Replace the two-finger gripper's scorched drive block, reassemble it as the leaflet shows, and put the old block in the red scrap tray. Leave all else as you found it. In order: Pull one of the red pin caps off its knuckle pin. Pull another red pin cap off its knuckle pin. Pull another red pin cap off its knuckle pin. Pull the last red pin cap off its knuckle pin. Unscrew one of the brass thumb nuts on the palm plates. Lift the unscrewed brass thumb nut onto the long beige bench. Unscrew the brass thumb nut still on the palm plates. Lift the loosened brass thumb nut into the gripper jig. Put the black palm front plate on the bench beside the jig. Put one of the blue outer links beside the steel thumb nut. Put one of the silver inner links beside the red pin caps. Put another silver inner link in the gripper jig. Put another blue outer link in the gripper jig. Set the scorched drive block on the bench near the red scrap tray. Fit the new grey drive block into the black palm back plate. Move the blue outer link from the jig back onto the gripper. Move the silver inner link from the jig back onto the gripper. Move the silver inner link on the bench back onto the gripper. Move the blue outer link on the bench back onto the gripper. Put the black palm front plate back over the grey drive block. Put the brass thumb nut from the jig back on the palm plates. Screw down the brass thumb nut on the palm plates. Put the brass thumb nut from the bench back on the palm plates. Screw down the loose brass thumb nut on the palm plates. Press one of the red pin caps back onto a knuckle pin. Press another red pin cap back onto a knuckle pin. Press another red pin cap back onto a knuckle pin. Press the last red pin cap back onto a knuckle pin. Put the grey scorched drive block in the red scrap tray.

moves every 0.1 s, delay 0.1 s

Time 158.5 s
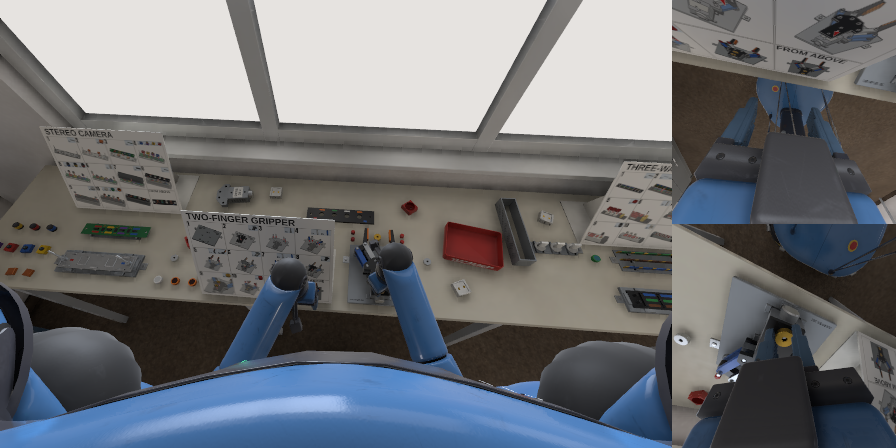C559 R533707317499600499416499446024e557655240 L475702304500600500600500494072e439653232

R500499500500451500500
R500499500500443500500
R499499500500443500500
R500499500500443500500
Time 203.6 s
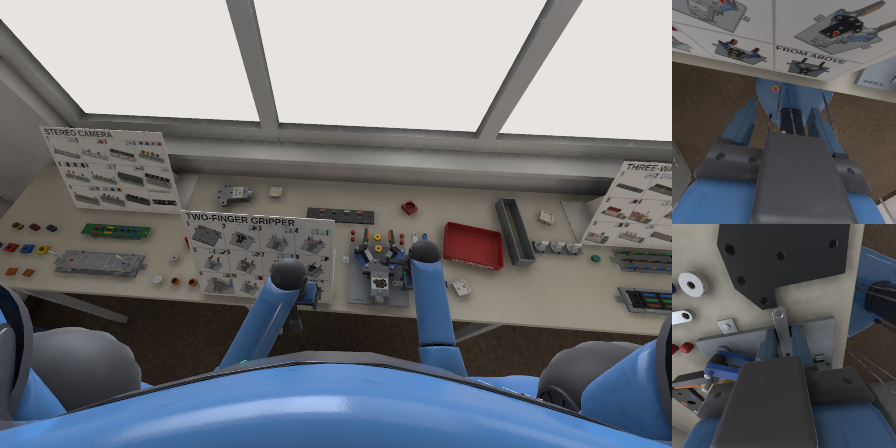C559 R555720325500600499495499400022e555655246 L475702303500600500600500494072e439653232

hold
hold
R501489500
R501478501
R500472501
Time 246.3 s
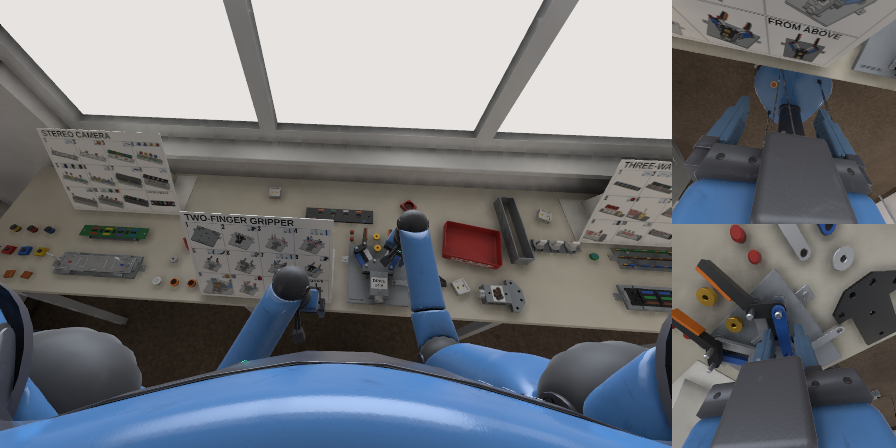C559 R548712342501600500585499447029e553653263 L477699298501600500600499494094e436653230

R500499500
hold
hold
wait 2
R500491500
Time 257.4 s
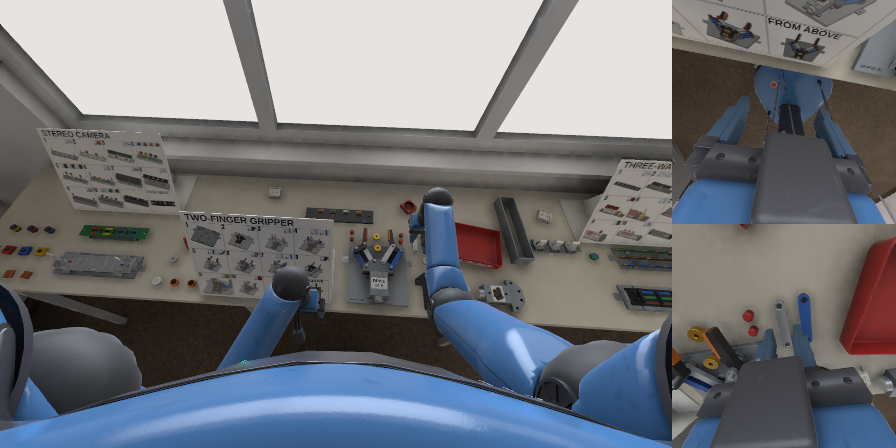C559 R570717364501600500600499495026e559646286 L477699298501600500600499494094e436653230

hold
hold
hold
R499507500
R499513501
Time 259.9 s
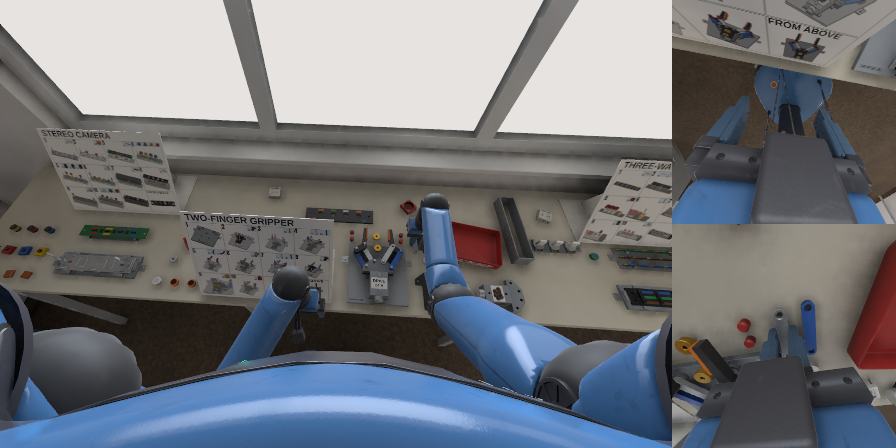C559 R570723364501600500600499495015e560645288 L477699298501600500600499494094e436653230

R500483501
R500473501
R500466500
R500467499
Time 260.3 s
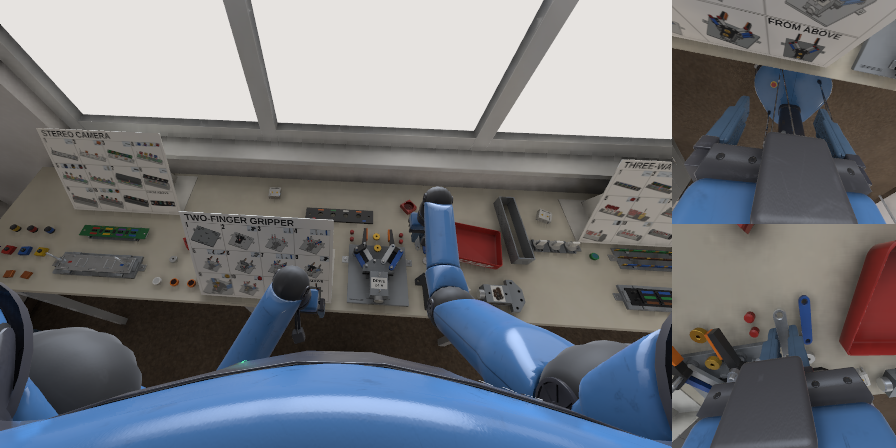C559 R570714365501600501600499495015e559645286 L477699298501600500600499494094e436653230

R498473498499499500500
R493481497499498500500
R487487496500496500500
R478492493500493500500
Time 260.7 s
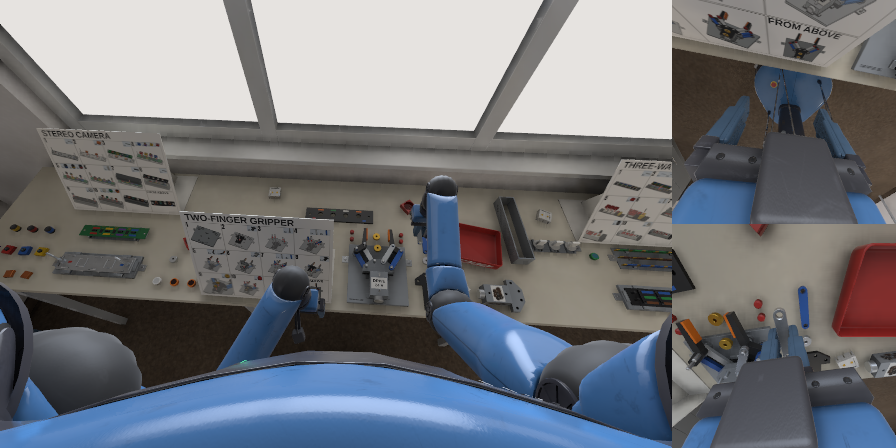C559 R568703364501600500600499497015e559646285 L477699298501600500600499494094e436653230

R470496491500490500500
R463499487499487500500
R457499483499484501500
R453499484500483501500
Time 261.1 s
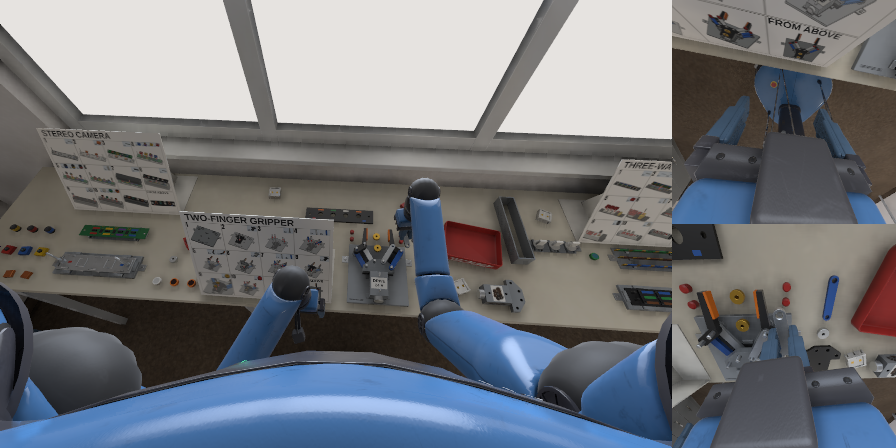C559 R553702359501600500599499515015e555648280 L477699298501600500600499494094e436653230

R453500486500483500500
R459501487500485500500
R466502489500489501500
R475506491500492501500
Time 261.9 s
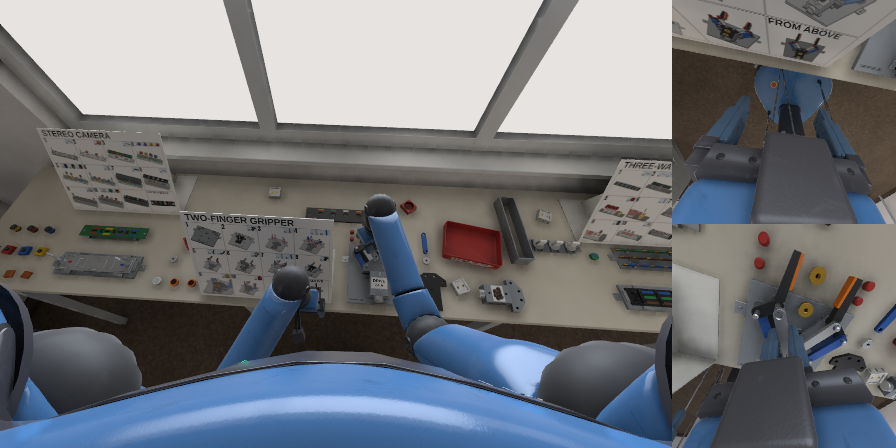C559 R528706350501600501589499545015e547651273 L477699298501600500600499494094e436653230

hold
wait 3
R500500500
R499502499500499500500
R499504498
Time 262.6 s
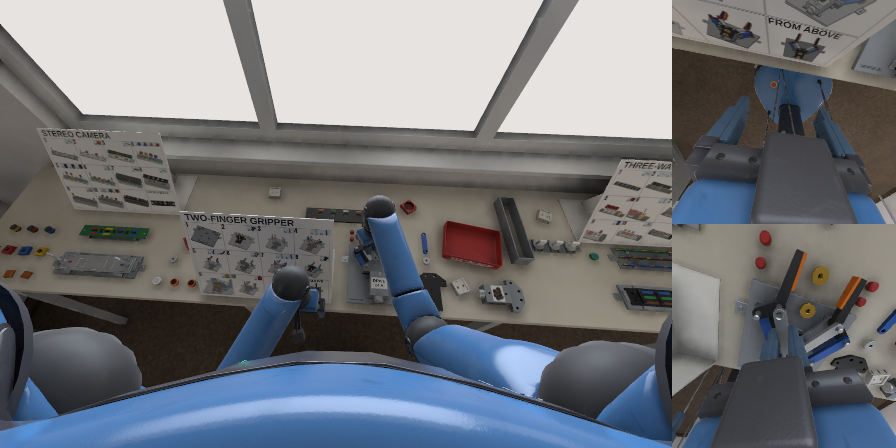C559 R527707349501600501589499545015e547651272 L477699298501600500600499494094e436653230

R500504499
R500505500
R500506500
R499506499
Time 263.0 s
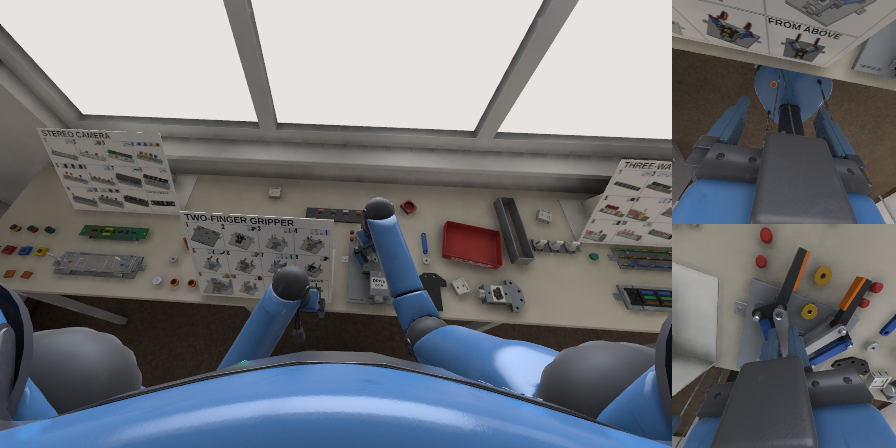C559 R527709349501600501589499546015e547651272 L477699298501600500600499494094e436653230

R499505499
R499505499
R499505499
R500504499
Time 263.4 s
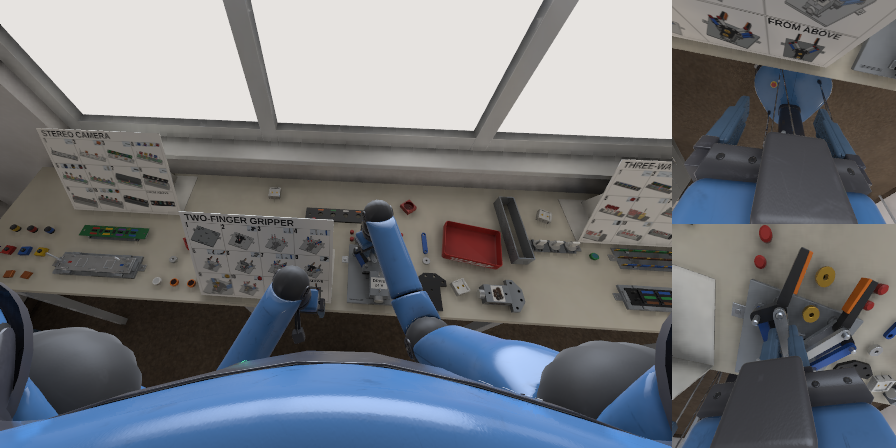C559 R527711349501600501589499546015e547651272 L477699298501600500600499494094e436653230

R500502499
hold
hold
R500500499499500501514
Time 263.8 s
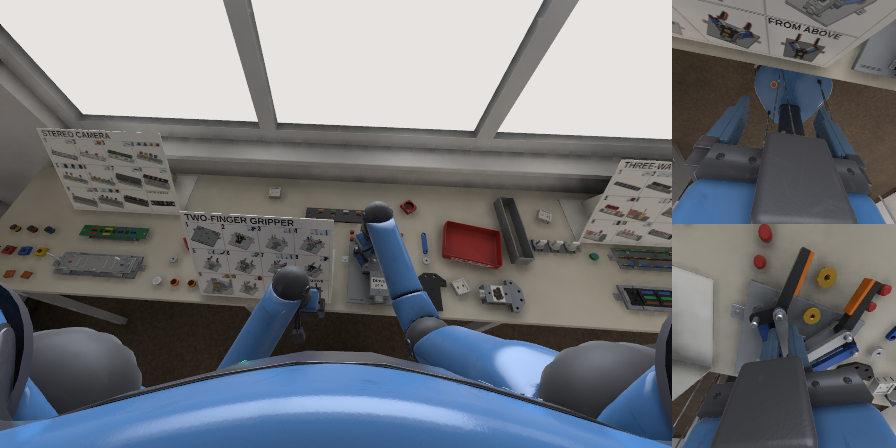C559 R527712349501600501589499546015e547651272 L477699298501600500600499494094e436653230

R500500499499500501507
hold
hold
hold
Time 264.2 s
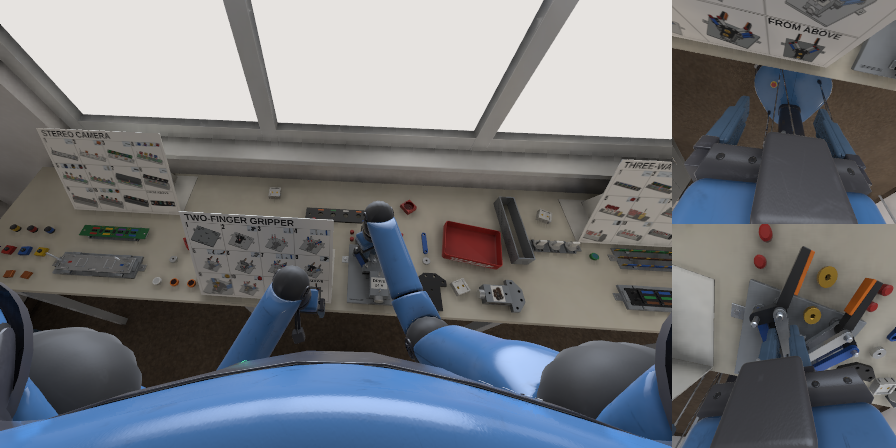C559 R527712349500600500589500546023e548651272 L477699298501600500600499494094e436653230

R500499500
hold
hold
R500491500
R501482500500500500504
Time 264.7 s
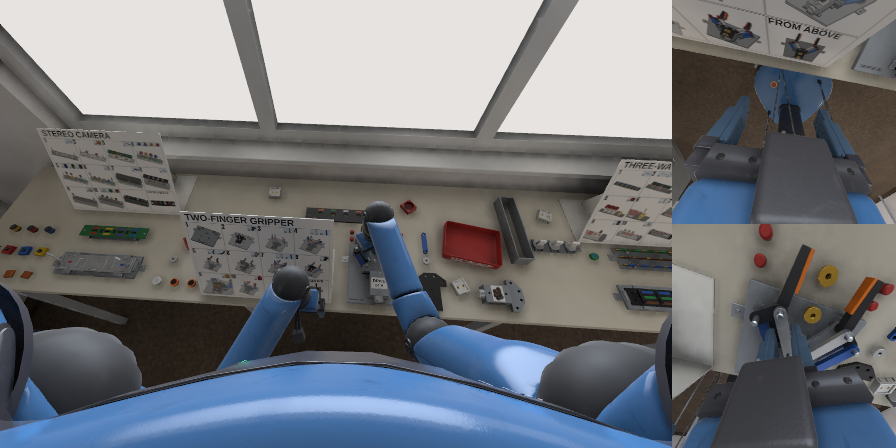C559 R527712349500600500589500546022e548651272 L477699298501600500600499494094e436653230

R504480501500501500500
R510481502500503500500
R521486505500505500500
R532491509500508499500
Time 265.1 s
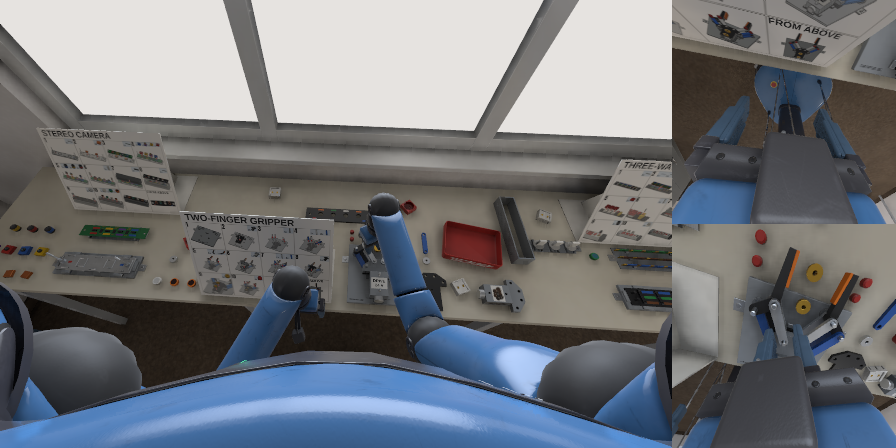C559 R530703350500600500590500543026e548651272 L477699298501600500600499494094e436653230

R543495513500512499500
R550498516500514500500
R552500515500516500500
R551501514500517500500
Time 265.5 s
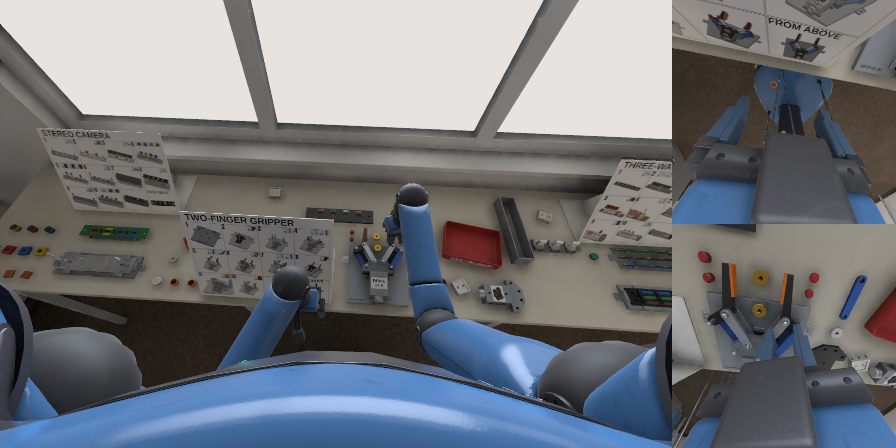C559 R550702356500600500597500526026e552650276 L477699298501600500600499494094e436653230

R550501514500516500500
R547500514500514499500
R540503512500511499500
R531507510500508499500
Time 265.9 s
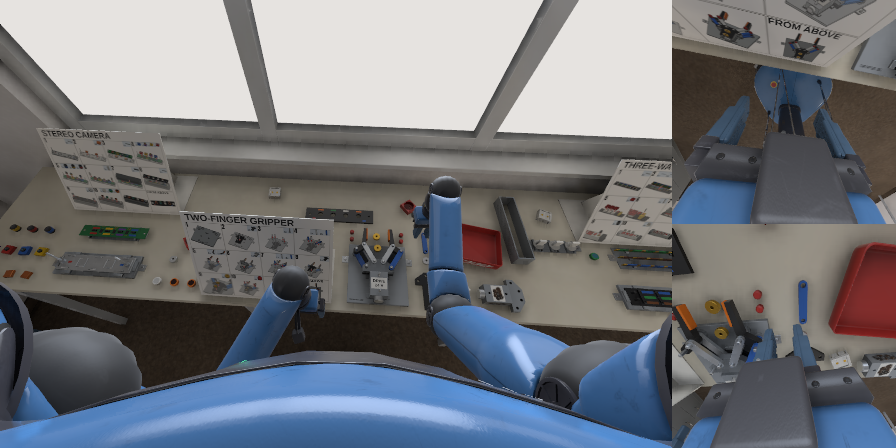C559 R571702362500600500600500503026e559647283 L477699298501600500600499494094e436653230

R520513506501505499500
R510518503501503500500
R503523500
R499525499
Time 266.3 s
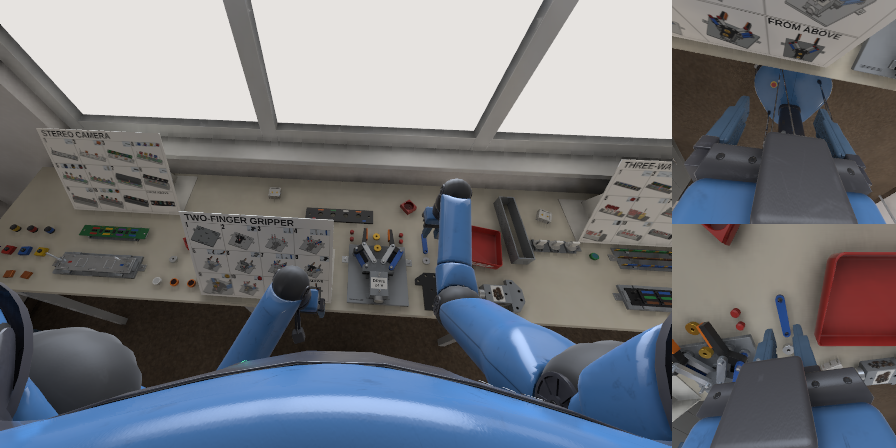C559 R579709365500600500600500495026e563645287 L477699298501600500600499494094e436653230

R498521499500500499500
R499514500
R499506501
hold
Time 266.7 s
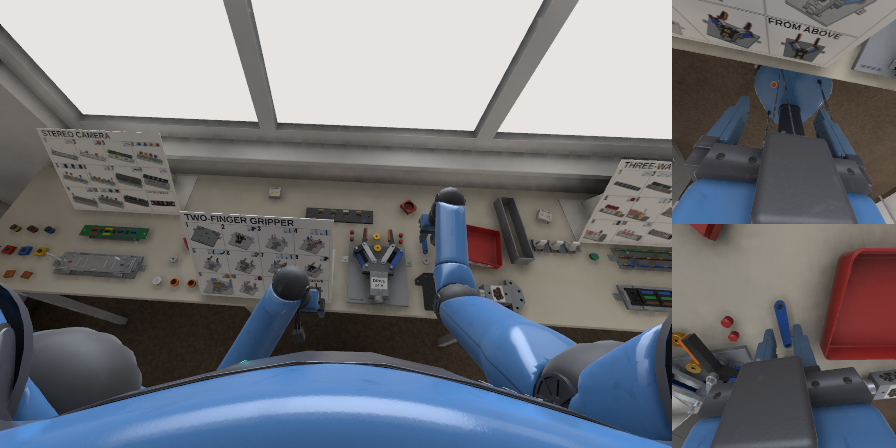C559 R578717364501600500600499495026e563644287 L477699298501600500600499494094e436653230

hold
R500500499
hold
hold
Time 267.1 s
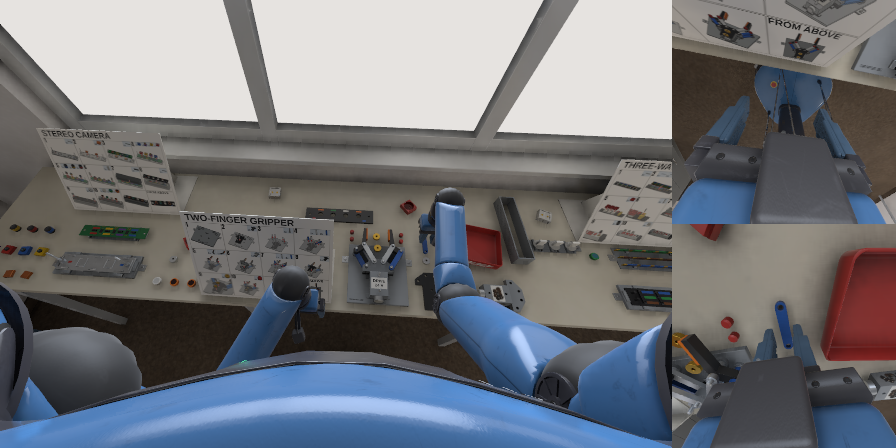C559 R578717364501600500600499495026e563644288 L477699298501600500600499494094e436653230

hold
R501506499
R501512498
R500513499
R500511500
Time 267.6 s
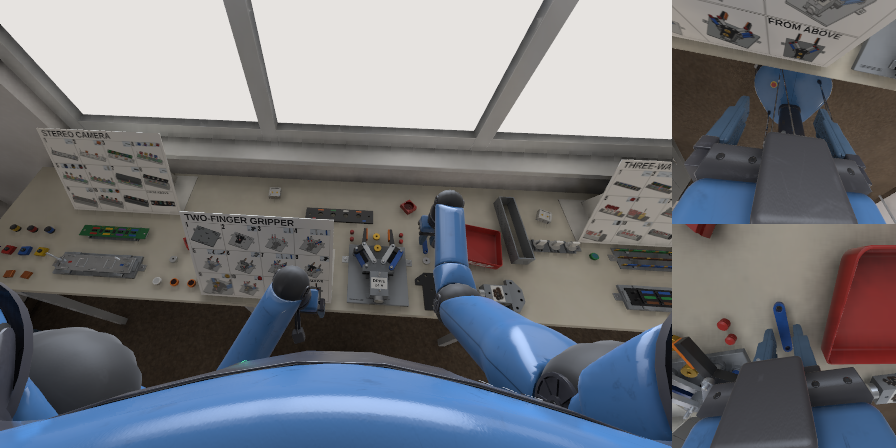C559 R579720364501600500600499495026e563644288 L477699298501600500600499494094e436653230

R500506500
hold
hold
R500500500500500500483
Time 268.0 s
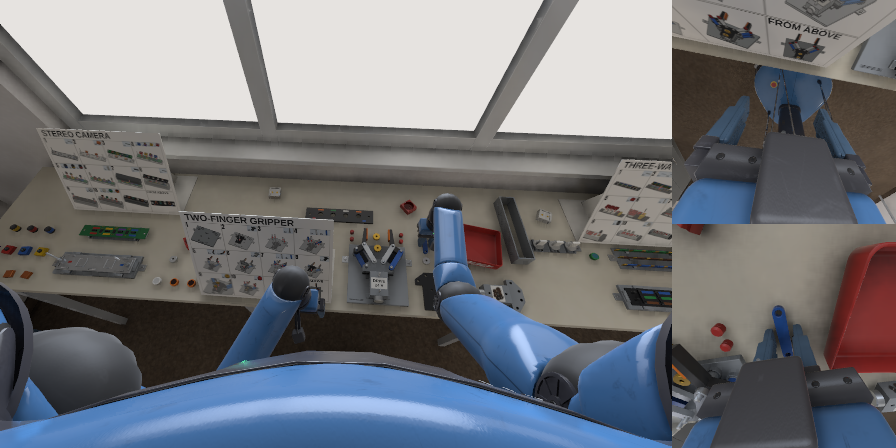C559 R579723364501600500600499495026e563644289 L477699298501600500600499494094e436653230

hold
hold
hold
hold
hold
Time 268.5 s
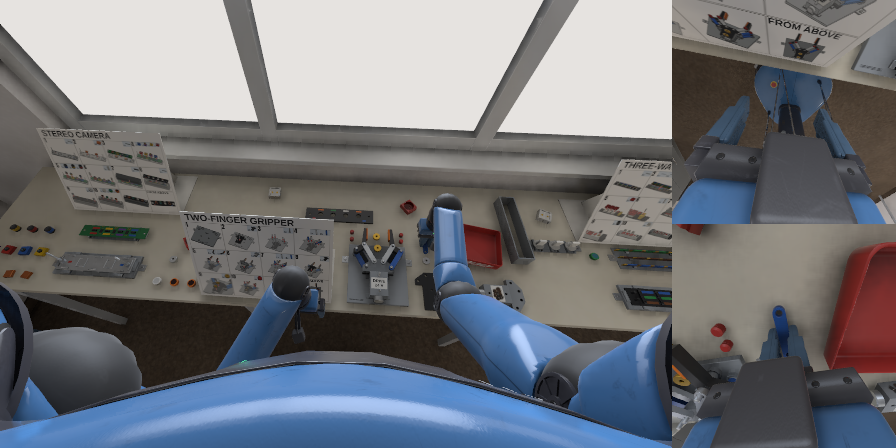C559 R579723364501600500600499495015e563644289 L477699298501600500600499494094e436653230

R500499500500500500494
hold
hold
R500500500
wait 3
R500491499
R500482499
R501473500
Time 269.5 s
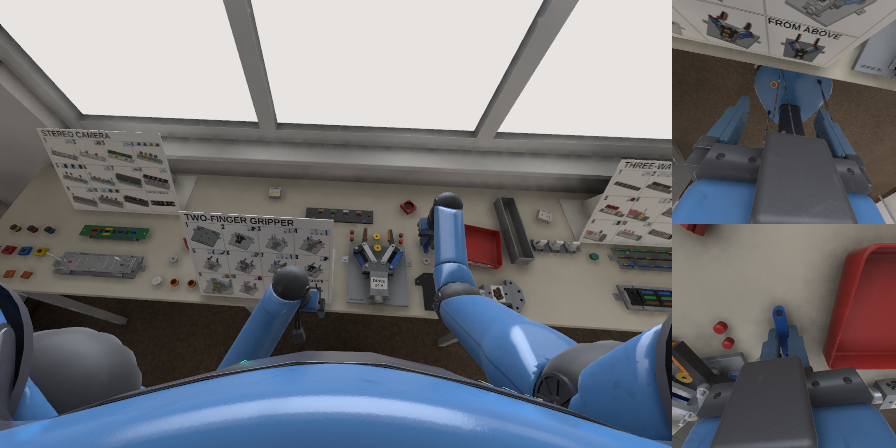C559 R579721364501600500600499495015e563644288 L477699298501600500600499494094e436653230

R502467502
R501469501
R497474499500499500500
R490480497500498500500
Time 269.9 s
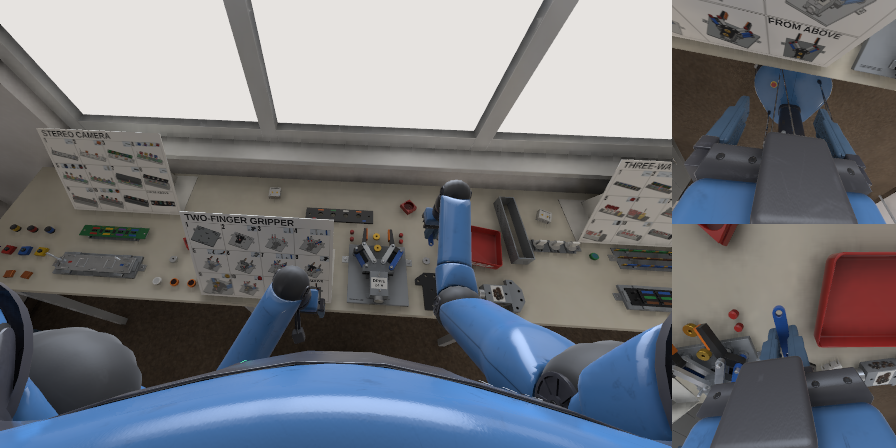C559 R579707364501600500600499495015e563645287 L477699298501600500600499494094e436653230

R483485495499496500500
R474492490499494500500
R464497487500492500500
R457498486500490501500
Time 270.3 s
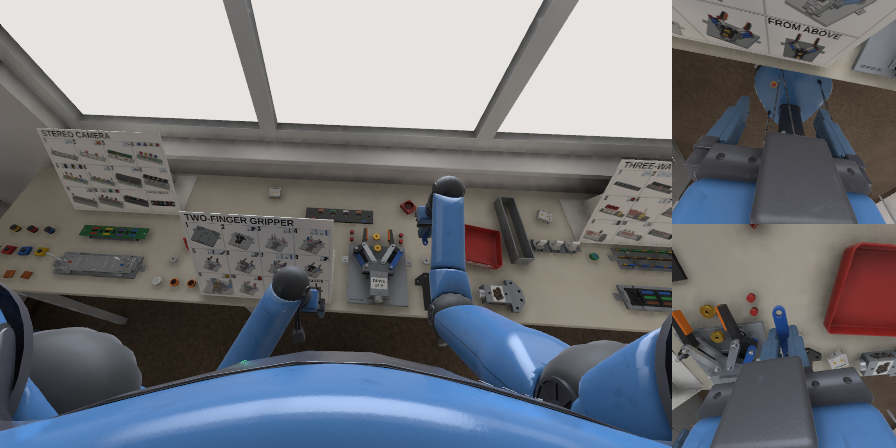C559 R570702361501600500600499503015e560647283 L477699298501600500600499494094e436653230

R453497485500488501500
R452498485500486500500
R452500484500486500500
R453501484500487501500
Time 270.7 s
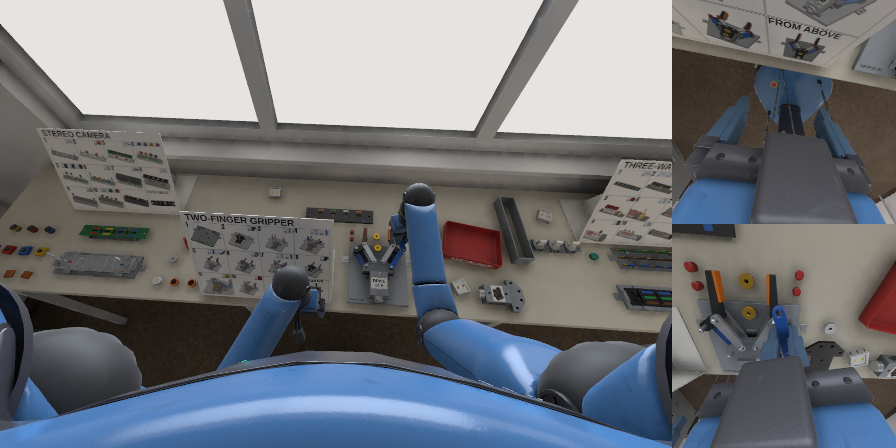C559 R549701354501600501597499522015e554650276 L477699298501600500600499494094e436653230

R454503484499487501500
R457502486499489501500
R462502489500491500500
R470505491500493500500
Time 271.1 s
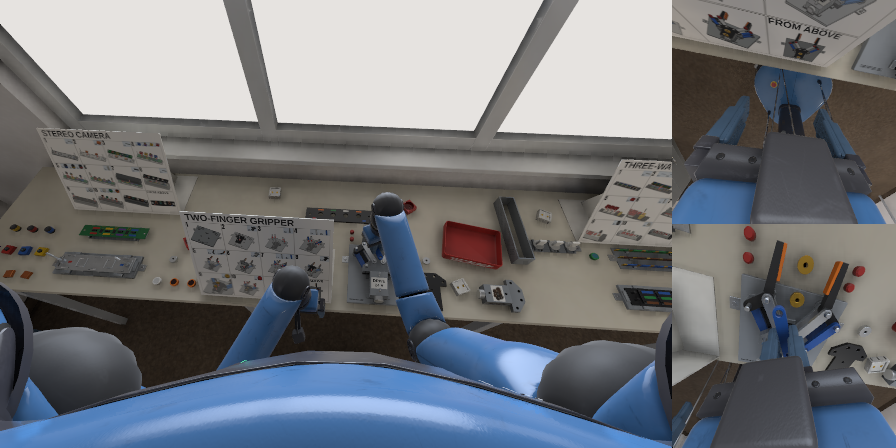C559 R529702347501600500592499539015e549651271 L477699298501600500600499494094e436653230

R478508493500495501500
R488510496500497501500
R495510498
hold
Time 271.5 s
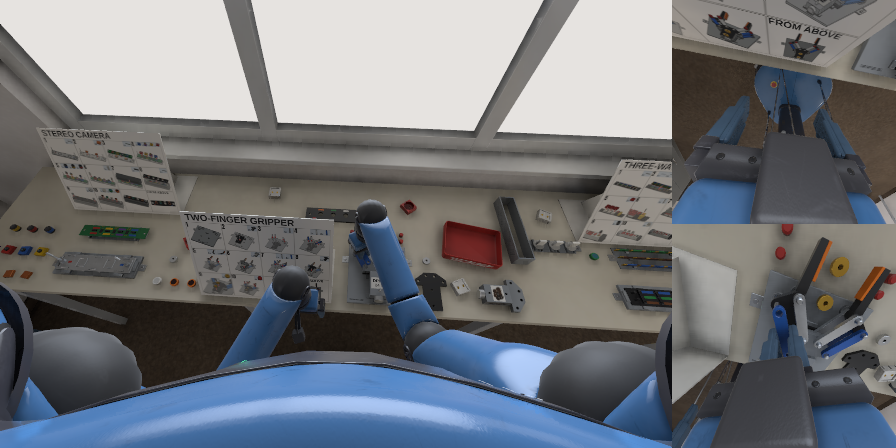C559 R521706345501600500589499546015e547651270 L477699298501600500600499494094e436653230

R500501500
hold
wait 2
R500501499
R499502499
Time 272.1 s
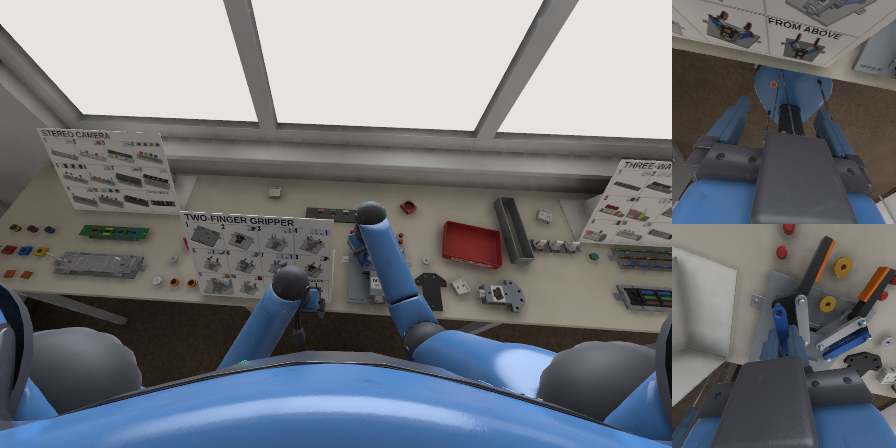C559 R521707345500600500589499546015e547651269 L477699298501600500600499494094e436653230

R499504498
R499505498
R500505499
R500505500
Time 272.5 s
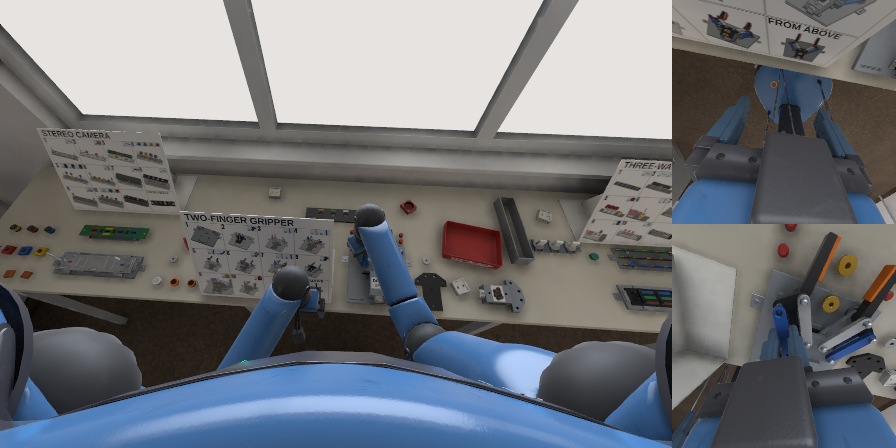C559 R521709344500600500589499546015e547652269 L477699298501600500600499494094e436653230

R500505500
R500504500
R500504500
R500505499
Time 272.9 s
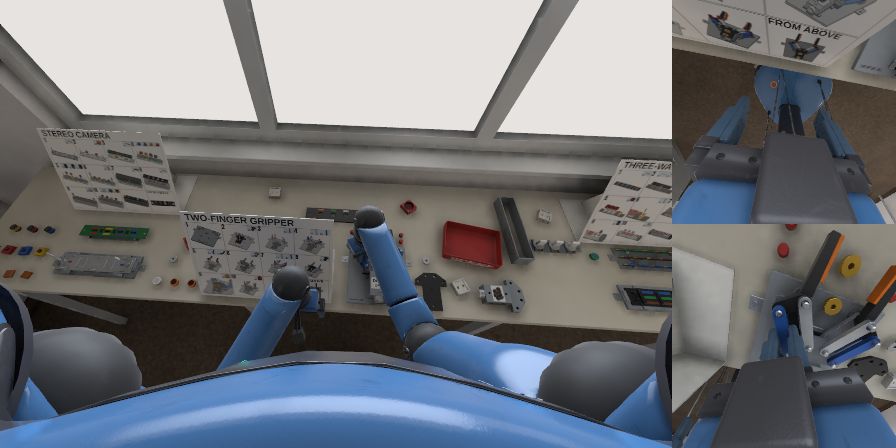C559 R521711344500600500589499546015e547652269 L477699298501600500600499494094e436653230

R501504499
hold
hold
R500501499500500500514
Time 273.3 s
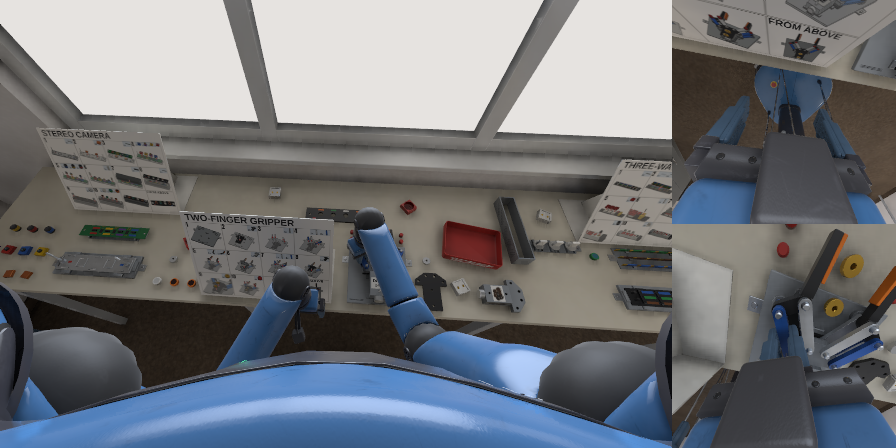C559 R521712344500600501589499546015e547652269 L477699298501600500600499494094e436653230

R500500499500500500507
hold
hold
hold
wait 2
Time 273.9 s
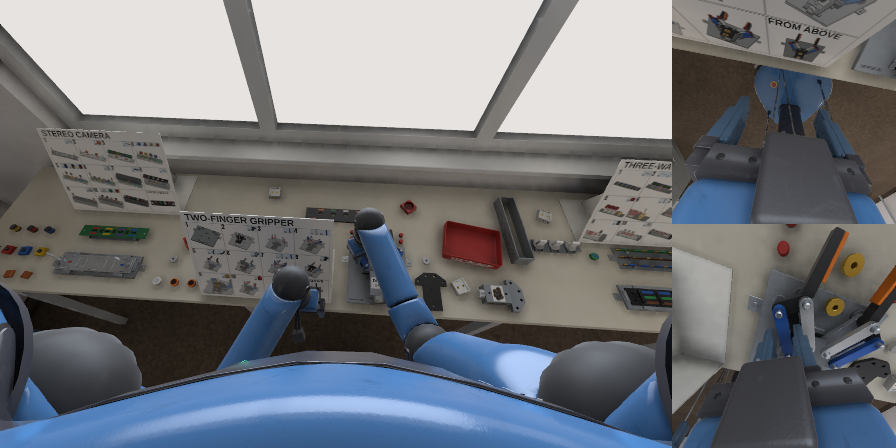C559 R521712344500600500589499546022e547652269 L477699298501600500600499494094e436653230

hold
R501491501
R502483501500501500540
R504480499500501500540
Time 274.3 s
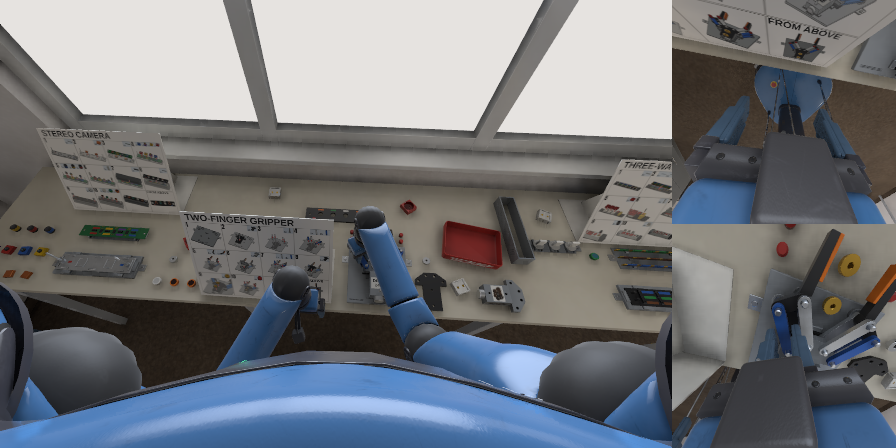C559 R521710344500600501589499545022e547652269 L477699298501600500600499494094e436653230

R507481497500502500540
R516486493500504500540
R526491488500506500540
R536495483500508500529
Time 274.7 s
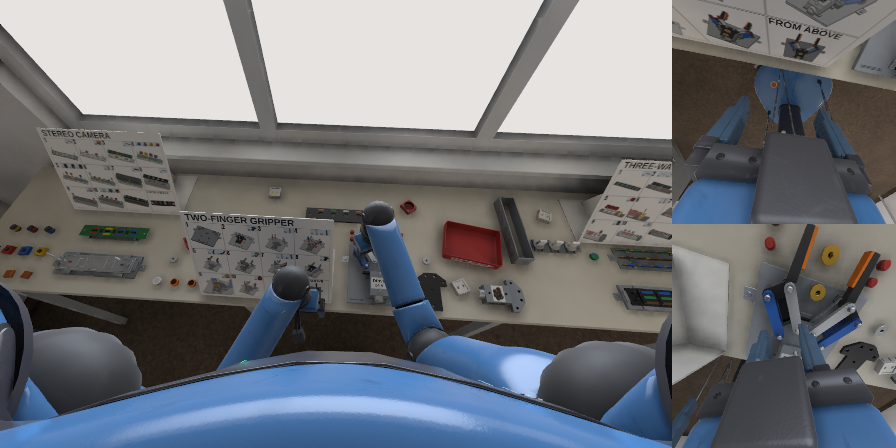C559 R527703342500600501591500541048e548652267 L478699298501600500600499494094e437653230

R543498481500511499500
R546501480499513499500
R547502480500513500500
R548502480500513500500
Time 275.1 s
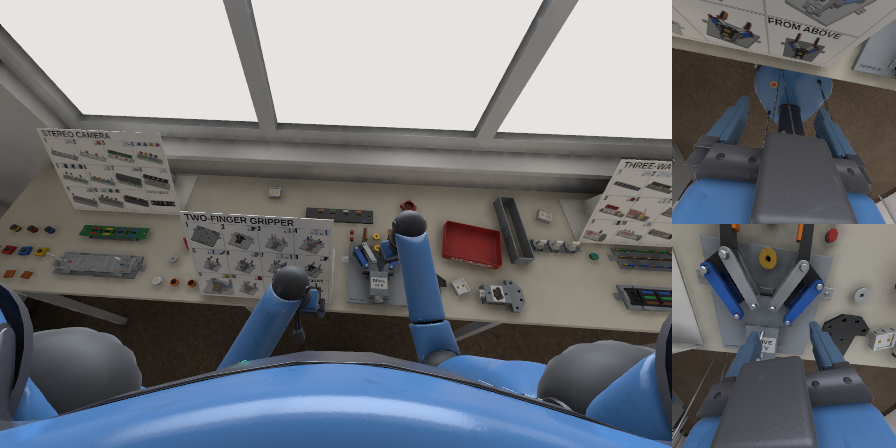C559 R546702334500600500597500525070e553654257 L477699298501600500600499494094e436653230

R549501480500513499500
R547501479500513499500
R543501479500511499500
R535502483500508499500
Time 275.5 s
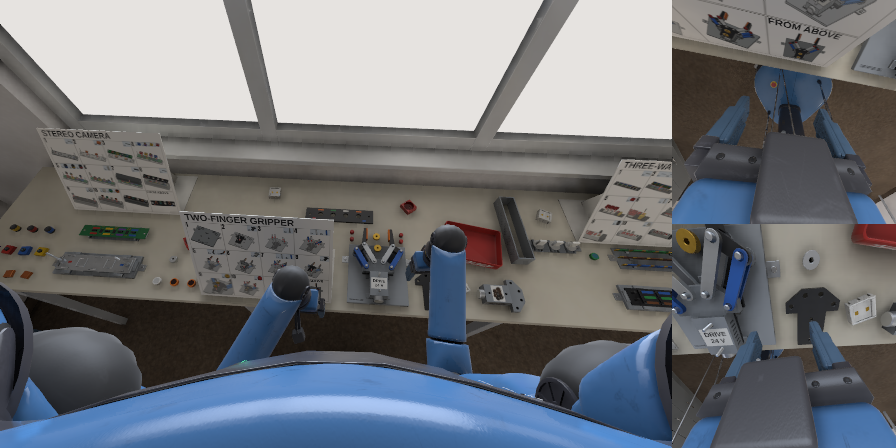C559 R567703325500600501600500505070e555655247 L477699298501600500600499494094e436653230

R527504488499506499500
R518511494499504499500
R509518497500503499500
R504522498
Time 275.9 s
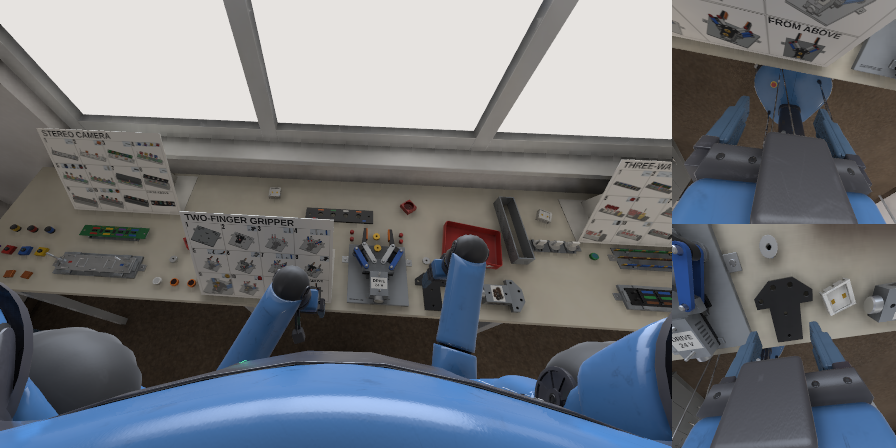C559 R577706320501600500600499497070e554655245 L477699298501600500600499494094e436653230

R502524499
R500519499500500500500
R500511500
R500505500
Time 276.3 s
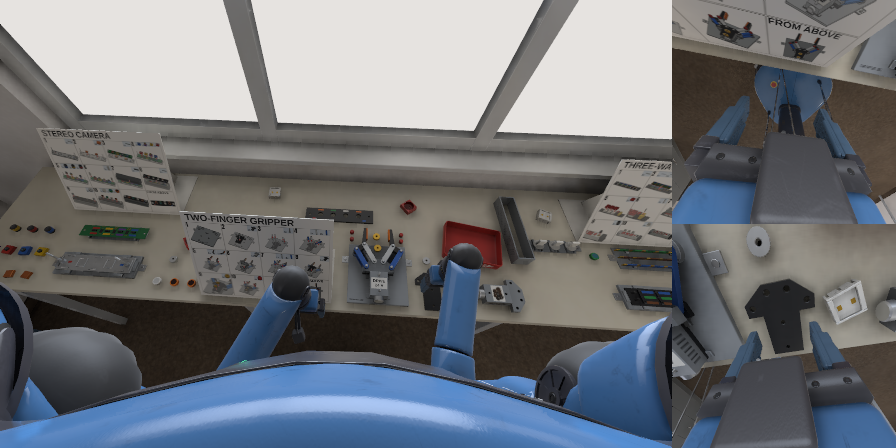C559 R578715320501600500600499496070e554655244 L477699298501600500600499494094e436653230

hold
R499500500
hold
hold
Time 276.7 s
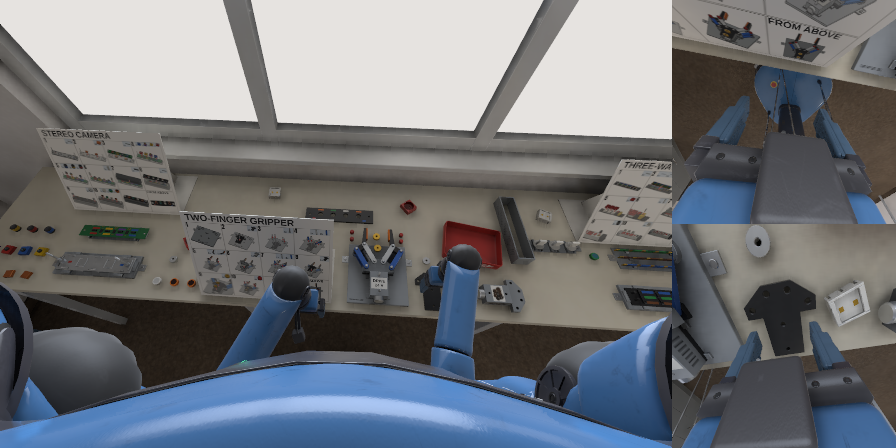C559 R578716320501600500600499496070e554655244 L477699298501600500600499494094e436653230

hold
R500505501
R500510501
R500512501
R500511501
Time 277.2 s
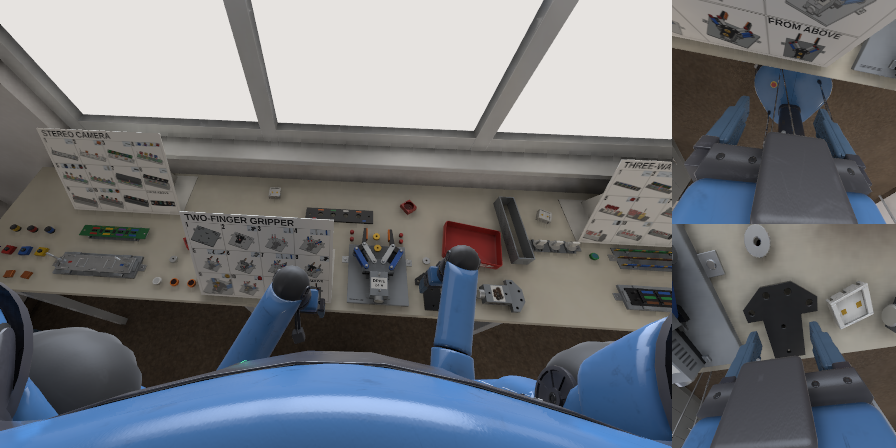C559 R577718320501600500600499496070e554655244 L477699298501600500600499494094e436653230

R500510501
R500508500
R500504500
hold
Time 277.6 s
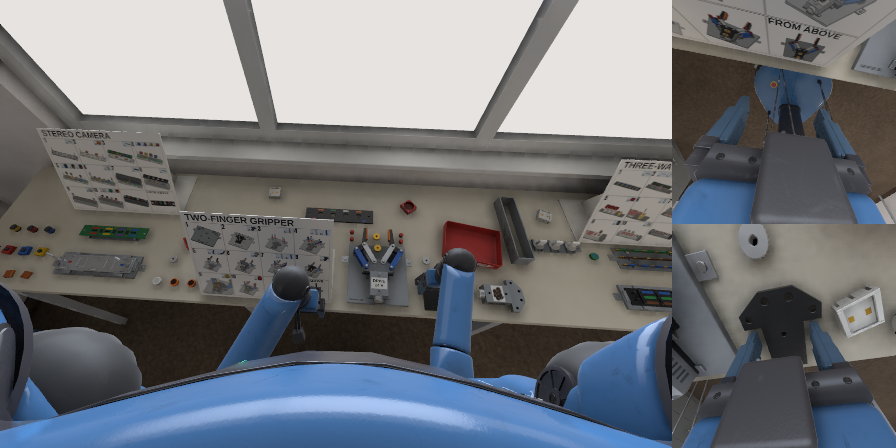C559 R577723320501600500600499496070e554655245 L477699298501600500600499494094e436653230

hold
R500499500500500500477
hold
R501500501
hold
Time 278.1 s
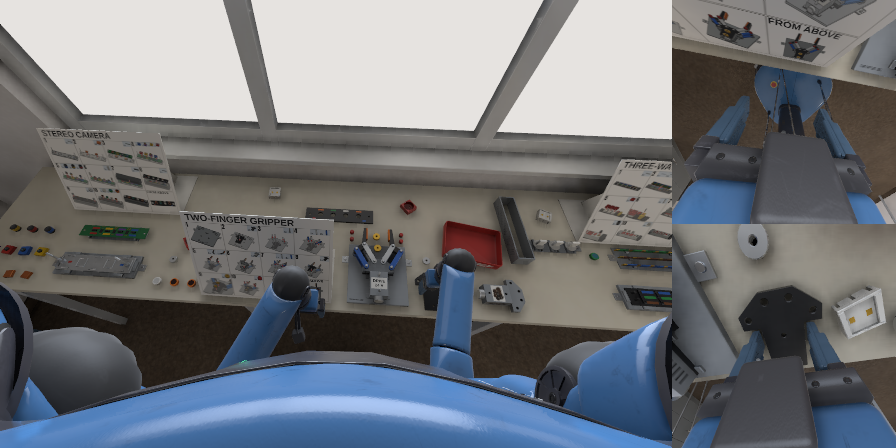C559 R578723320501600500600499496056e554655245 L477699298501600500600499494094e436653230

hold
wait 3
R500492500
R499482501
R500471502
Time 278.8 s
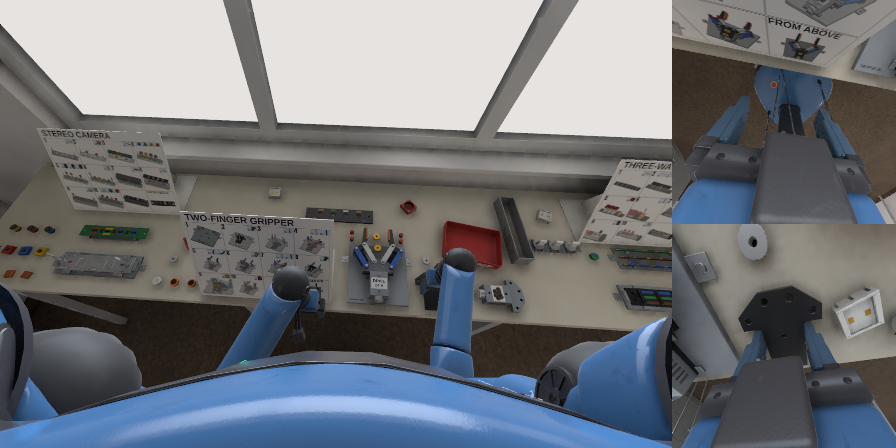C559 R578722320501600500600499496056e554655245 L477699298501600500600499494094e436653230

R501465502
R500467502
R497473502
R490480503
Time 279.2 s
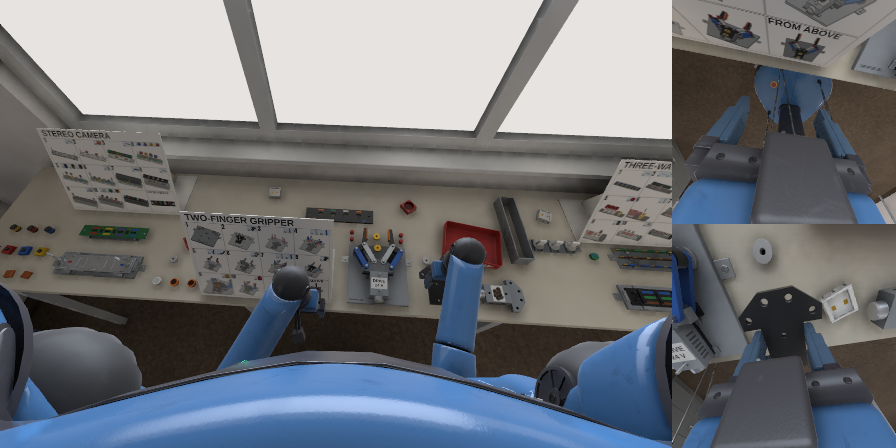C559 R578708321501600500600499496056e554655245 L477699298501600500600499494094e436653230

R481486504
R470493506
R461497507
R454499508
